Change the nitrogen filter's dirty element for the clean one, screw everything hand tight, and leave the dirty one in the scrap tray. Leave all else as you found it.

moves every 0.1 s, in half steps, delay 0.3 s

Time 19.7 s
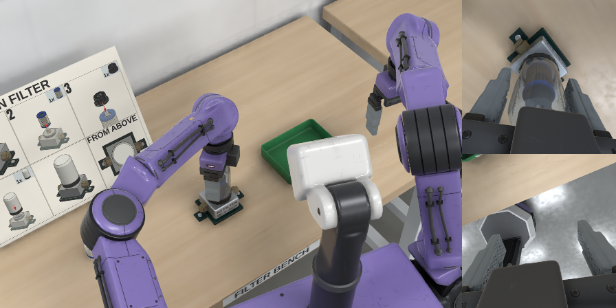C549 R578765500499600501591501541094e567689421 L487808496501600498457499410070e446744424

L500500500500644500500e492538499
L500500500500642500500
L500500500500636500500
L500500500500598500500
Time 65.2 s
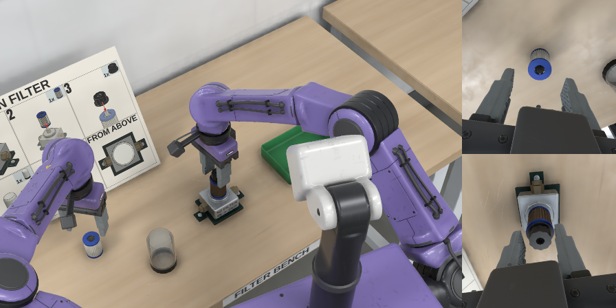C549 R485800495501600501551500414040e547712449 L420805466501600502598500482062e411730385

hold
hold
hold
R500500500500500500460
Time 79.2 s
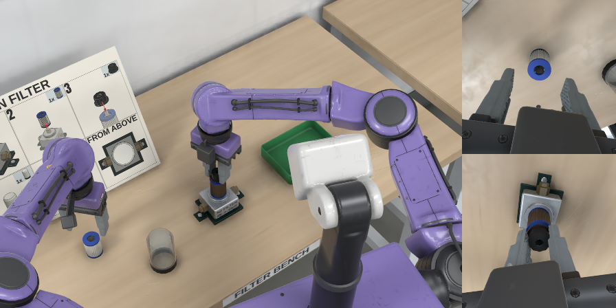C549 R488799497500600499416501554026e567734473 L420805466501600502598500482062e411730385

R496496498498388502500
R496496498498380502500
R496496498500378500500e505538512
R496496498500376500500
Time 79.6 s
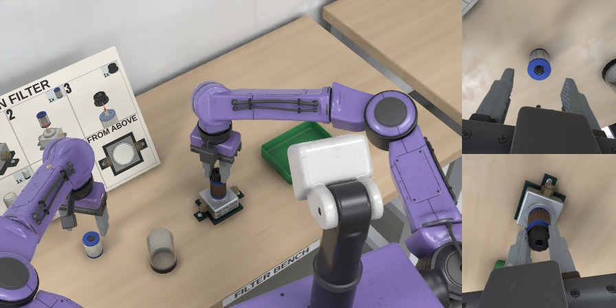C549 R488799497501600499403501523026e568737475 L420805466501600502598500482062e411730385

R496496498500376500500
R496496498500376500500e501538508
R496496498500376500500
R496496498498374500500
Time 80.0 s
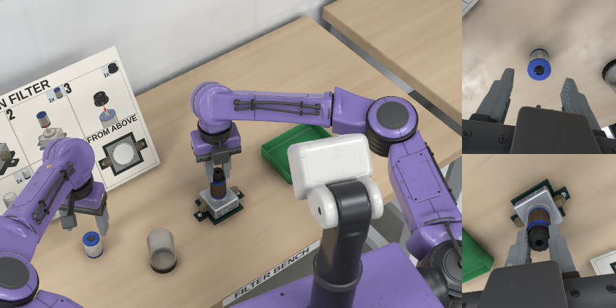C549 R487799497502600499411501455026e568743476 L420805466501600502598500482062e411730385

R496496498498374500500e498536504
R496496498498382500500
R496496498500414502500
hold
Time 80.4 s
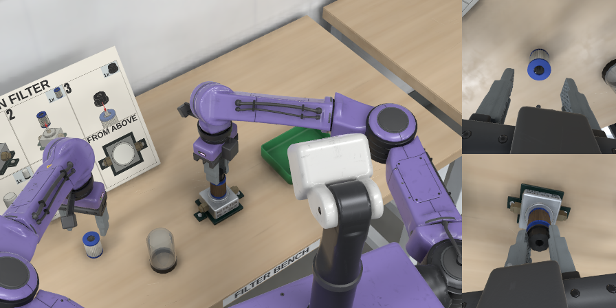C549 R486799497502600500462501407026e568749478 L420805466501600502598500482062e411730385

hold
hold
hold
R496498498500500502515
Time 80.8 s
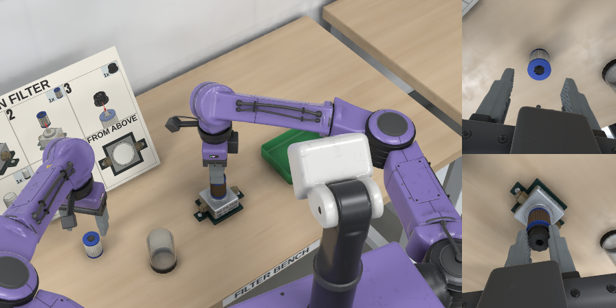C549 R486799496502600501499501400026e568752478 L420805466501600502598500482062e411730385

R496500498500500502514
hold
hold
hold
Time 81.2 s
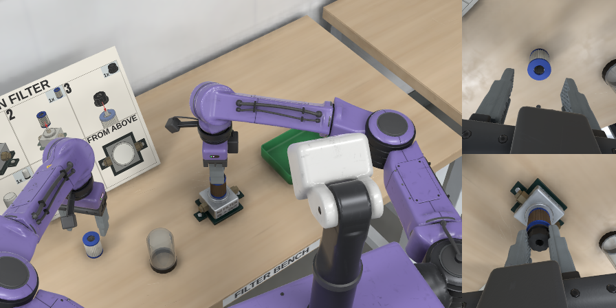C549 R485799496502600501499501400040e568752478 L420805466501600502598500482062e411730385

R502500500500508500500
R500500500500544500500e500492498
R500500498500586500500
R500498500500618500500
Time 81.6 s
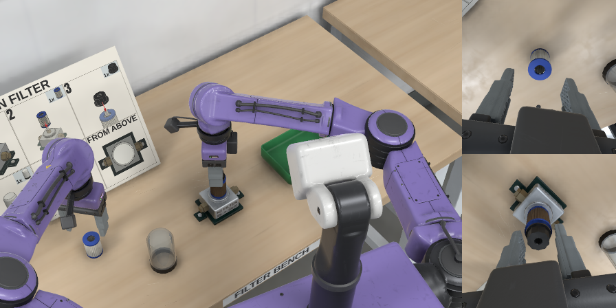C549 R485799496501600501498501400040e568752478 L420805466501600502598500482062e411730385

R500498500498632500500e499462494
R500498500500636500500
R502500500500636500500e499466494
R502500500500636500500
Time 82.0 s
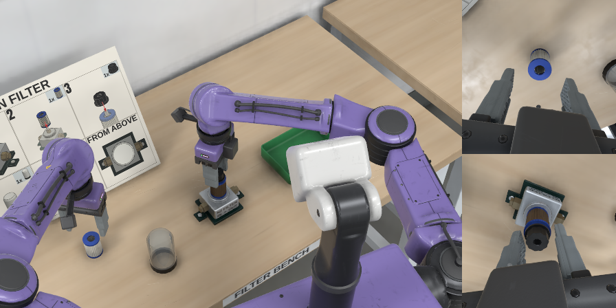C549 R485799497502600500445501416040e568747477 L420805466501600502598500482062e411731385

R502500500500636500500
R500498500500638500500e495460488
R500498500500638500500
R500498500500636500500
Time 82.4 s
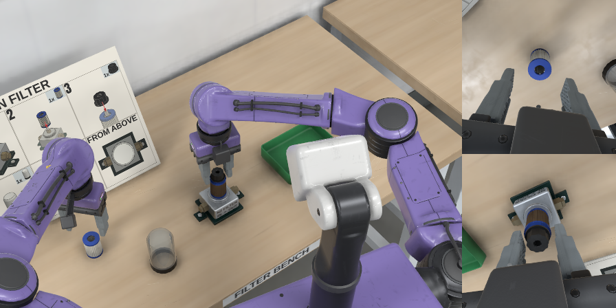C549 R487799497501600499402501479040e568741476 L420805466501600502598500482062e411730385

R502500500500636500500e492462483
R502500500500636500500
R502500500500636500500
R500498500500636500500e486462479
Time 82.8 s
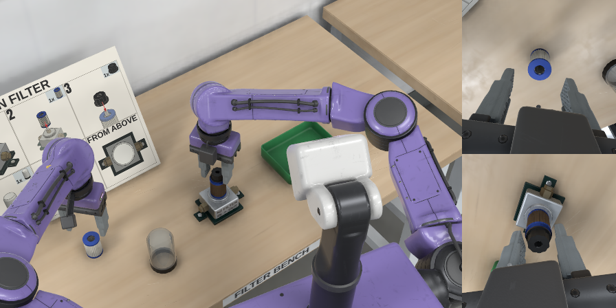C549 R488799497500600498416501555040e567734473 L420805466501600502598500482062e411730385

R500498500500636500500
R500498500500638500500
R500500500500638500500e483464476
R500500500500638500500
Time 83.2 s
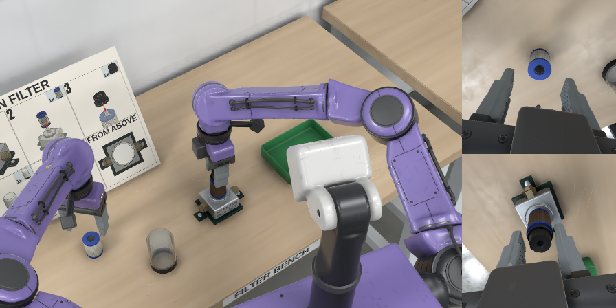C549 R488799496499600499479501598040e565728470 L420805466501600502598500482062e411730385

R500500500500636500500
R502500500500636500500e479468468
R502498500500636500500
R502498500500636500500
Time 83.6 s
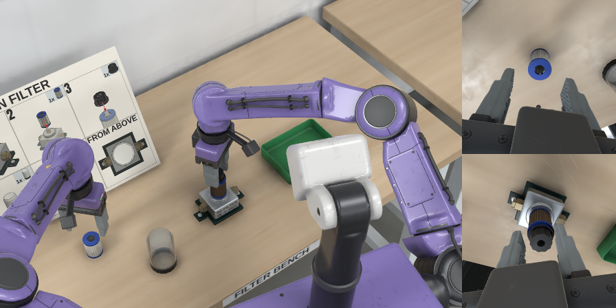C549 R488799495499600500555501583040e561721465 L420805466501600502598500482062e411730385

R500498500500636500500e474474464
R500498500500636500500
R500500500500636500500
R500500500500636500500
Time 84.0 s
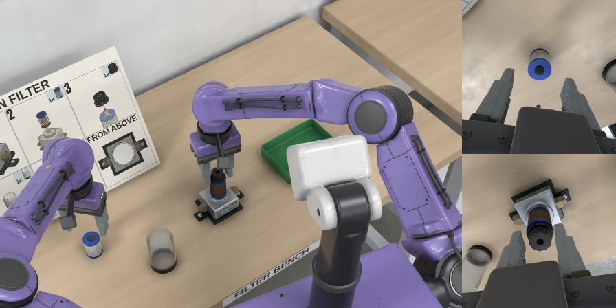C549 R487799494499600501598501520040e557716459 L420805466501600502598500482062e411730385

R502500500500636500500e470482463
R502500500500636500500
R502498502502638500500
R502500500502638500500
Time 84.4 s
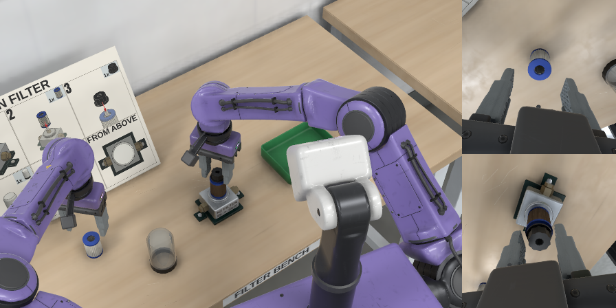C549 R486799495500600501584500445040e552713453 L420805466501600502598500482062e411730385

R500498500502630500500e472494465
R500500500500592500500
R500500500500550500500
hold
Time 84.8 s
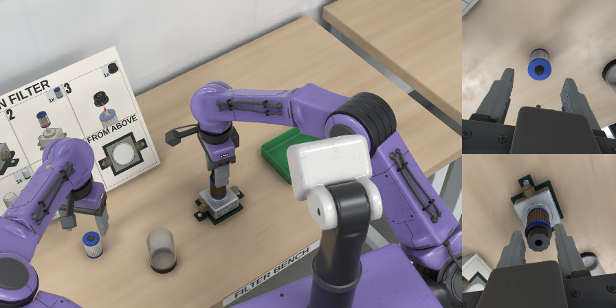C549 R486799496502600501521501402040e546711446 L420805466501600502598500482062e411730385

hold
hold
hold
R500500500500500500460
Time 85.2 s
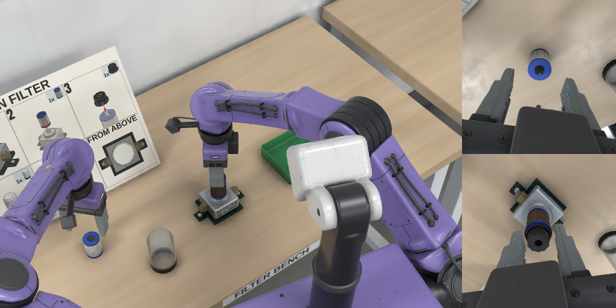C549 R486799496502600501499501400040e545711445 L420805466501600502598500482062e411730385

hold
hold
hold
hold
hold
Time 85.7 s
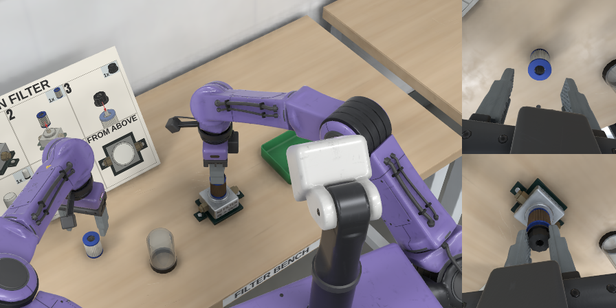C549 R486799496502600501499501400026e545711445 L420805466501600502598500482062e411730385

R500498498498454500500
R498498496498408500500
R498498496498370500500
R498496496498358500500
R496496496498354500500e537512543
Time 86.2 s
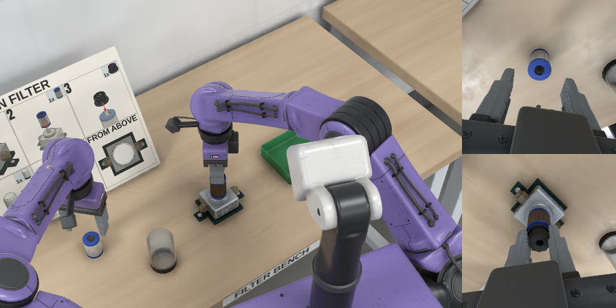C549 R486799496502600501510501400026e547711447 L420805466501600502598500482062e411730385

R496496496498362500500
R496496496498400500500
hold
R496496496498480500500
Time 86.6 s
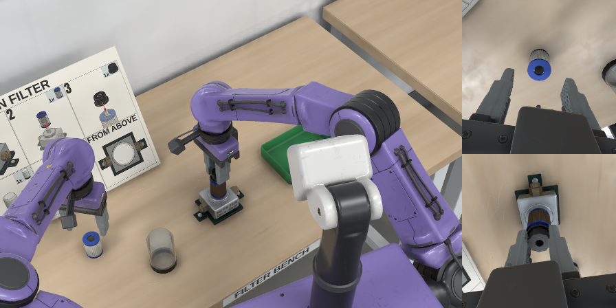C549 R486799495501600502578501437026e552713453 L420805466501600502598500482062e411730385

hold
hold
hold
R496496496498454500500
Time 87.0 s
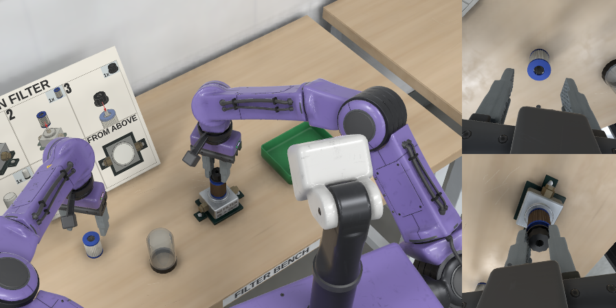C549 R487799495500600502594501466026e554714455 L420805466501600502598500482062e411730385

R496496496498408500500e523516530
R496496496498370500500
R496496496498358500500
R496496496498356500500e530532539
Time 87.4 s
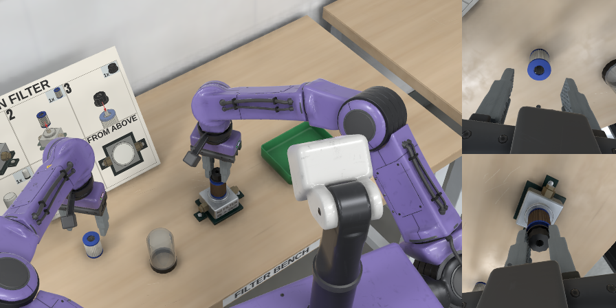C549 R487799495500600502597500477026e555715456 L420805466501600502598500482062e411730385

R496496496498362500500
R496496496498400500500
hold
hold
